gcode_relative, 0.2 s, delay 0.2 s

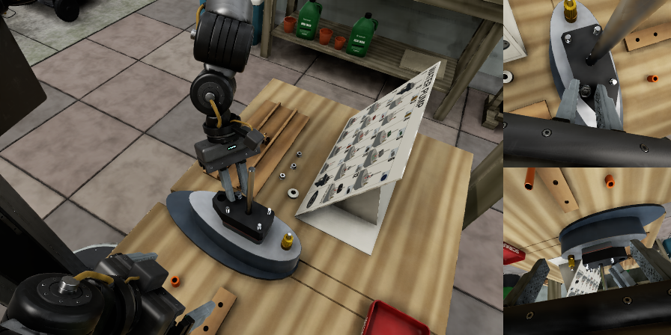R 466 -7 992, 17 56 -81, -96 29 0, 110. L 478 212 947, 33 -29 -90, -64 -76 0, 22. Base. Camera 602 -128 1468, -18 61 -77, 94 34 5

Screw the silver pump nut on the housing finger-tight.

T2 G91 G1 X0.6 Y-0.4 Z0.0 A0.3 B0.1 C8.5 S22.1
